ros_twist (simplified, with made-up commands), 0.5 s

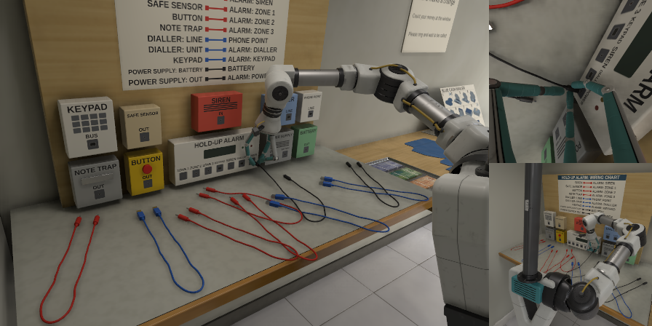R 727 -48 51, 31 -8 -95, 92 -22 32, 14, tips 0 -19 167, 11 2 200, -9 4 200. Base. Camera -26 717 495, 67 -63 -39, -67 -74 5

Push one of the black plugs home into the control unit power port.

twist: {linear: {x: 0.016, y: -0.004, z: 0.003}, angular: {x: 0.00, y: 0.00, z: 0.00}}
gripper: {position: 0.000}
thumb: {thumb_x: 0.000, thumb_y: 0.000, thumb_z: 0.000}
index: {index_x: 0.000, index_y: 0.000, index_z: 0.000}
middle: {middle_x: 0.000, middle_y: 0.000, middle_z: 0.000}
cmd_vel: {linear: {x: 0.000, y: 0.000}, angular: {z: 0.000}}
